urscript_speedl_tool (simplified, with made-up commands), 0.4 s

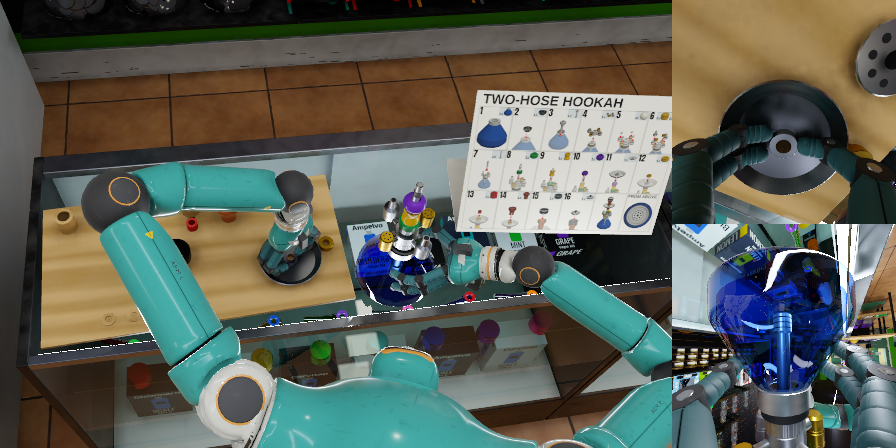R 210 1102 634, -86 41 29, -31 2 -95, 88, tips 0 -52 146, 12 59 147, -12 46 147. L -7 1179 664, 0 100 1, 78 0 63, 25, tips 0 21 130, 12 -19 131, -12 -23 130. Base. Camera 1190, 6 84 54, 100 -7 0

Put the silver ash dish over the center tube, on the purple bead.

right: speedl(in_tool([0.000, 0.000, 0.000, 0.00, 0.00, 0.00]), a=5)
right: rq_move(107)
right: set_thumb([0.000, 0.000, 0.000])
right: set_index([0.000, 0.000, 0.000])
right: set_middle([0.000, 0.000, 0.000])
left: speedl(in_tool([0.000, 0.000, 0.000, 0.00, 0.00, 0.00]), a=5)
left: rq_move(214)
left: set_thumb([0.000, -0.009, -0.005])
left: set_index([0.000, 0.006, -0.005])
left: set_middle([0.000, 0.009, -0.003])
set_base([0.000, 0.000, 0.000])
